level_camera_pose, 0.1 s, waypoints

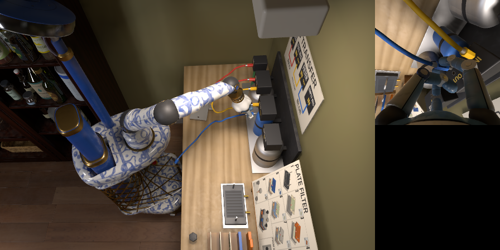R 210 1174 734, 39 92 -1, 92 -39 0, 22, tips 0 28 100, 14 4 141, -14 4 141. Base. Camera 2154, -6 86 50, 100 7 0
R553794433539592499592461500022t500500500i500500500m500500500 B500500500

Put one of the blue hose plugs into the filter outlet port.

R554793432539592499592461498007i487499494m512499494
